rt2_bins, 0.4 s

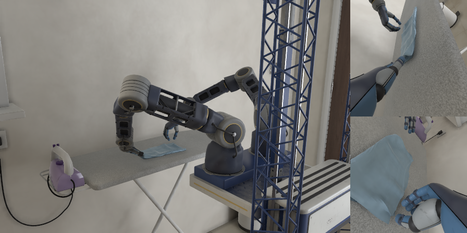R 773 -56 919, 13 -8 -99, 39 92 -2, 16, tips 12 25 104, 18 54 105, 4 54 105, -10 54 102. L 655 290 902, 28 10 -96, -62 78 -10, 25, tips 47 -87 62, 22 -120 82, 4 -129 85, -15 -121 82. Camera -619 1012 1498, 76 -60 -25, -62 -79 0

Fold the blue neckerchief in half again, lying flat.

0 129 132 129 143 123 132 203 128 128 128 128 128 128 128 128 128 128 128 128 128 128 128 128 128 128 177 128 128 128 128 128 128 128 128 128 128 128 128
